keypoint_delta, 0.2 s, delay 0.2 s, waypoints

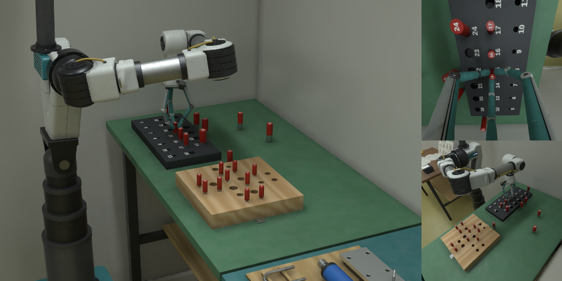R -123 893 2168, 0 100 0, -99 0 16, 11, tips 0 -11 198, 11 6 199, -10 6 199. Base. Camera 1819, 0 40 92, 100 0 0

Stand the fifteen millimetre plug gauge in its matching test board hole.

R507434488490501502511501499t500511496i483491492m516491493 B499500500
